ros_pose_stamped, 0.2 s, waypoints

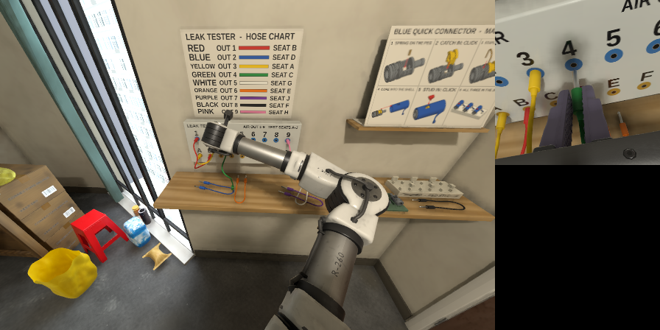R 882 36 1074, 86 -9 -50, -11 -99 0, 12. Base. Camera 259 -5 1364, 84 -5 -54, -6 -100 0
pose: {position: {x: 0.8821, y: 0.0361, z: 1.0740}, orientation: {x: 0.865, y: -0.047, z: 0.499, w: 0.027}}
gripper: {position: 0.0122}
base: {forward: 0.0000, left: 0.0000, turn_left: 0.000}

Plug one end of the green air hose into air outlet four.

pose: {position: {x: 0.8881, y: 0.0358, z: 1.0740}, orientation: {x: 0.865, y: -0.046, z: 0.498, w: 0.027}}
gripper: {position: 0.0000}
